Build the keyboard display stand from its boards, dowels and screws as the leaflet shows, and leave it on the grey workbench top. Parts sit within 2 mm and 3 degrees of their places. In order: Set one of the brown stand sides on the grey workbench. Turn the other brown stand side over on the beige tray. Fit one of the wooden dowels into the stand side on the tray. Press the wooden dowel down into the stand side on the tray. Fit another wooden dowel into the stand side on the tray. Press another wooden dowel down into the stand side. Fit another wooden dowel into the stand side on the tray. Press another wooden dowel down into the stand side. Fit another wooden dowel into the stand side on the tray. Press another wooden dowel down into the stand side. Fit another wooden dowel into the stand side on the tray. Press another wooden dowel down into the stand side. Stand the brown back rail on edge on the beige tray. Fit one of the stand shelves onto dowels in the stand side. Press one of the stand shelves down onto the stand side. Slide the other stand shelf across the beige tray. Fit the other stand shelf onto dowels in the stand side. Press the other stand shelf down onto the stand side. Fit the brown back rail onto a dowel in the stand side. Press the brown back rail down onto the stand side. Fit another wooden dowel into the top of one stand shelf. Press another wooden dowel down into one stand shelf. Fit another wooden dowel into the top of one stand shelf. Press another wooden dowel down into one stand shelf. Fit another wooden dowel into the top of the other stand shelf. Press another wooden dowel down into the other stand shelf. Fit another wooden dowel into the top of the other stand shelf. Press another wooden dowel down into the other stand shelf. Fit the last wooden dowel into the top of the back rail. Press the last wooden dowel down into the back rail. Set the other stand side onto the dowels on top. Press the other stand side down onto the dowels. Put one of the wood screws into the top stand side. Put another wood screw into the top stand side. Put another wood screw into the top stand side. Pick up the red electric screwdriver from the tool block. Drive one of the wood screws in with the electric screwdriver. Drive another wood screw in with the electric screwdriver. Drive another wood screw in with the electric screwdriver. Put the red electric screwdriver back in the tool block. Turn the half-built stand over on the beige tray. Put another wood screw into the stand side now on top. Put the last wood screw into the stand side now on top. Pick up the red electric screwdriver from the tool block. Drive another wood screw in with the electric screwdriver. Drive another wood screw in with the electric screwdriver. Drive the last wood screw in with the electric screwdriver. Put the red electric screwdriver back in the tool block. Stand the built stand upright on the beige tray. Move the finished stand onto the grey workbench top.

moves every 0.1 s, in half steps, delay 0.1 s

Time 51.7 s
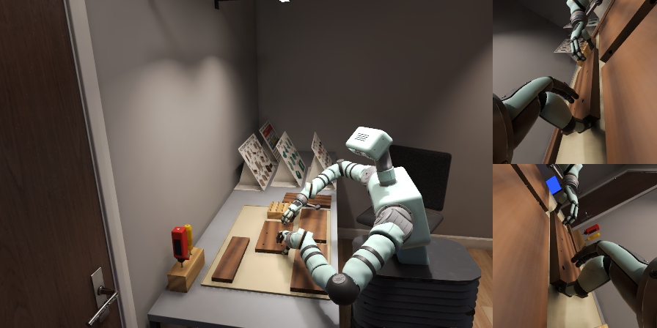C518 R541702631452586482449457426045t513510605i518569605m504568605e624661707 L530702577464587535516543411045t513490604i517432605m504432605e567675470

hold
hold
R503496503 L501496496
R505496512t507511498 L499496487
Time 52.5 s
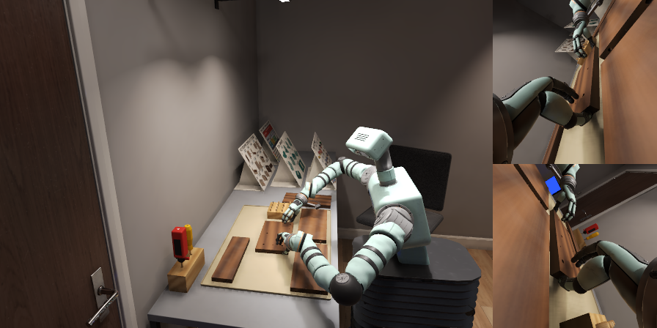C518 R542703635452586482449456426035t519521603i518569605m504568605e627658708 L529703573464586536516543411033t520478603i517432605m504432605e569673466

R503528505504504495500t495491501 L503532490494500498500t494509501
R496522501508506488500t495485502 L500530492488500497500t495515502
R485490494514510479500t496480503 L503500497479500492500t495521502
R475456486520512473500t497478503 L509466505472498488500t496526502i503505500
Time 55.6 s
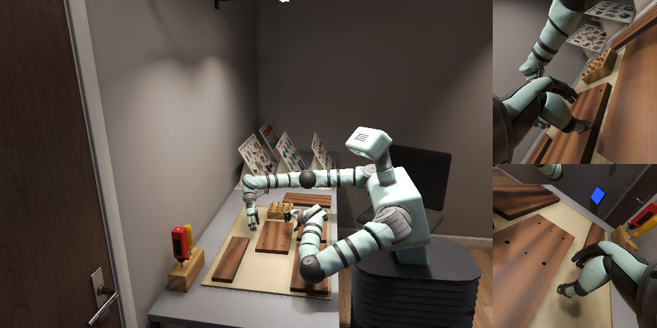C518 R504696614525597492473499404049t513508605i518571605m504570605e569655652 L544693609475589537549545425046t512490604i518432605m503432605e551680504

Le483444495
hold
L502496499
hold
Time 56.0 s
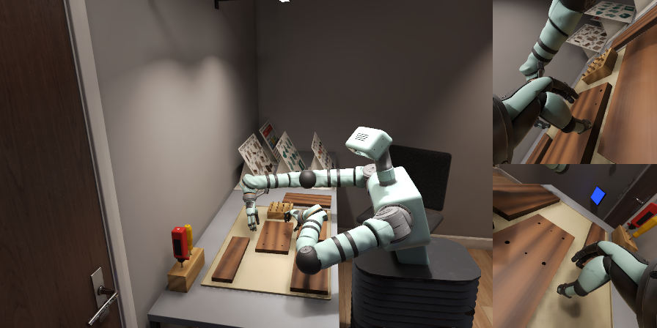C518 R504696614525597492473499404049t513508605i518571605m504570605e569655652 L544693609475589537549545425046t512490604i518432605m503432605e548671503

hold
R511512499e501520498 L500510500
R513526498498500499500e505534506 L498524501e505514497
R511528497e504528501 L498526501502500501500e506516495
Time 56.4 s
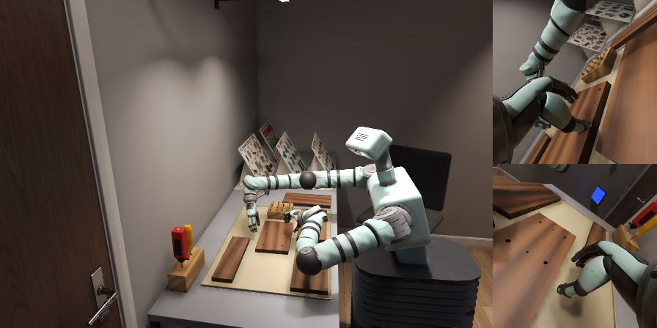C518 R505699613525596491473499404049t513508605i518571605m504570605e570659653 L543696609475589537549545425046t512490604i518432605m503432605e548672503

R509522498e503518497 L500522500e507516496
R509518498e502512492 L501520498e507514496
R507514498e501508488 L502516501
R511508499e504508499 L496508501
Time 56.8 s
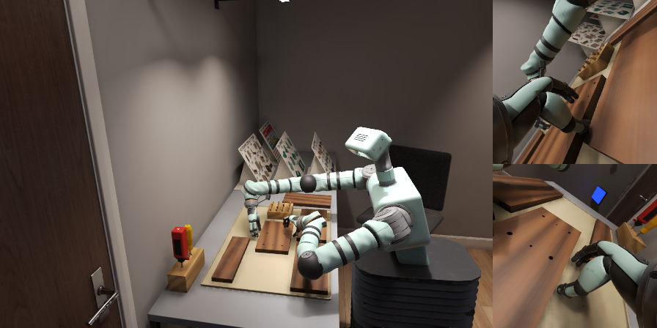C518 R506704613525596491473498404049t513508605i518571605m504570605e570662654 L543701610475589538549546426045t512490604i518432605m503432605e550675502

R520502497e508512517 L487502502
R521498498e509508519 L484498504
R521498498e508508517 L486496504
R518498497e506508508 L491498502t499497500
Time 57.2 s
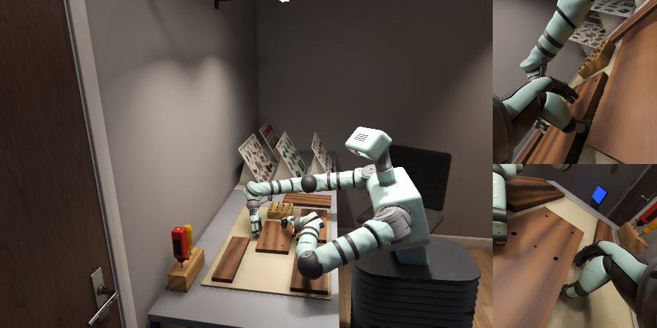C518 R508705613524597491472498404049t509509604i515572605m504571605e572663659 L540701610476589538549545426050t516494604i518432605m503432605e549674503

Rt505498500i502499501e501504496 Lt496494501
Rt507498500 Lt494493501
Rt508498500i503498501 Lt492492500
Ri504498500 Lt491491500
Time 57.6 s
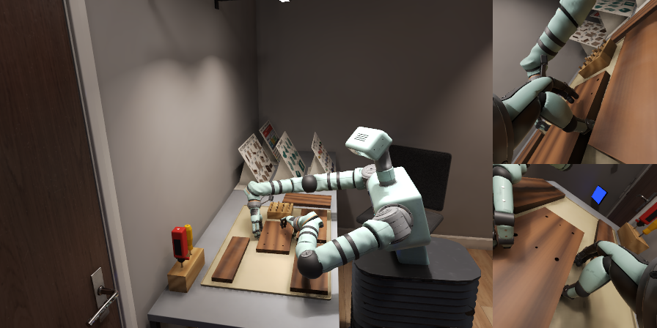C518 R509705613525597491472498404049t508509604i514572605m504571605e573663659 L540701610476589538549545426050t518494605i518432605m503432605e549674502

Rt510497500i505498500 Lt490490500
R509492496 L495492503t489489499
R509482496t511497501 L495484503t489488499
R511464499t511498501i505498501 L496466501t487486499
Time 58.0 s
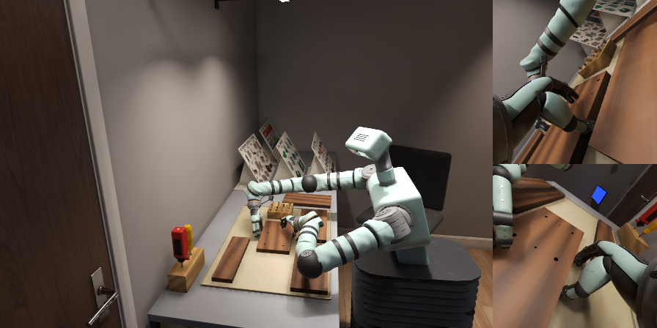C518 R509704613525597491472498404050t510508604i516570605m504571605e573663660 L540700610476589538550545426052t518497605i518432605m503432605e549674503

R511446499t511498501i505498501 L496446499t487483498
R509438496500500500500i506499500 L494438498t486481498
R509438498500502500500t510499500i506499500 L492436500t485479498
R510446503498506499500 L490442499499504504500t485478497
